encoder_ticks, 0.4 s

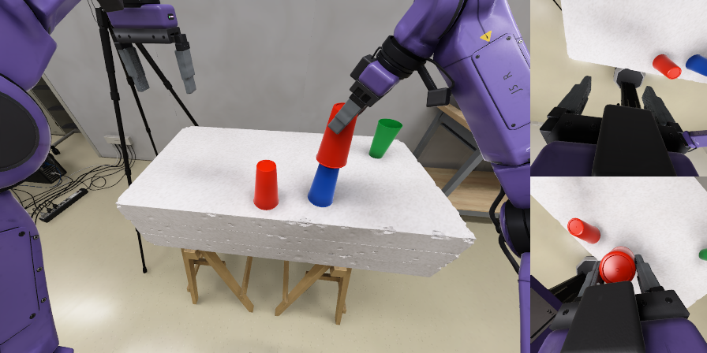R joints 105 29 124 76 44 137 127, 543 -113 1292, 24 34 -91, 82 -57 0, 57. L joints 154 1 -2 43 123 144 121, 525 262 1357, 0 0 -100, 0 -100 0, 94. Torso joints 755. Camera 133 10 1478, 74 9 -67, 12 -99 0
3240,2376,3456,2917,2546,3608,3491,57,3799,2059,2029,2534,3442,3692,3421,94,755

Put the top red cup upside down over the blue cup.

3158,2403,3482,2997,2542,3565,3537,55,3799,2059,2029,2535,3442,3692,3421,94,755
